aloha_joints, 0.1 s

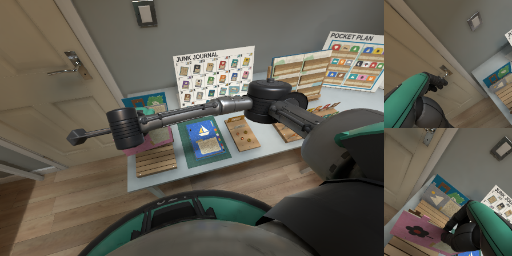R joints 66 14 -86 117 25 -103 92, 366 80 182, 7 1 -100, 100 0 7, 0, tips 15 42 124, 17 54 126, 7 43 71, -10 40 63, -21 39 57. L joints 104 70 -57 115 86 -102 43, 407 274 507, 0 0 -100, -100 0 0, 96, tips 15 12 123, 21 -106 124, 4 -106 125, -13 -107 122, -28 -104 102. Torso joints 358. Base. Head -14 54. Camera 83 -18 577, 54 -14 -83, -25 -97 1
[1.812, 1.216, -1.002, 2.015, 1.505, -1.778, 0.749, 1.00, 0.015, 0.012, 0.123, 0.021, -0.106, 0.124, 0.004, -0.106, 0.125, -0.013, -0.107, 0.122, -0.028, -0.104, 0.102, 1.145, 0.242, -1.500, 2.046, 0.429, -1.803, 1.605, 0.00, 0.015, 0.042, 0.124, 0.017, 0.054, 0.126, 0.007, 0.043, 0.071, -0.010, 0.040, 0.063, -0.021, 0.039, 0.057, 0.358, 0.000, 0.000, 0.000, -0.249, 0.947]

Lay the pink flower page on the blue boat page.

[1.813, 1.215, -1.002, 2.015, 1.505, -1.779, 0.750, 1.00, 0.015, 0.012, 0.123, 0.021, -0.106, 0.124, 0.004, -0.106, 0.125, -0.013, -0.107, 0.122, -0.028, -0.104, 0.102, 1.204, 0.235, -1.391, 2.086, 0.536, -1.892, 1.573, 0.00, 0.016, 0.051, 0.121, 0.018, 0.044, 0.122, 0.007, 0.043, 0.068, -0.010, 0.040, 0.061, -0.020, 0.039, 0.055, 0.357, 0.000, 0.000, 0.000, -0.249, 0.947]
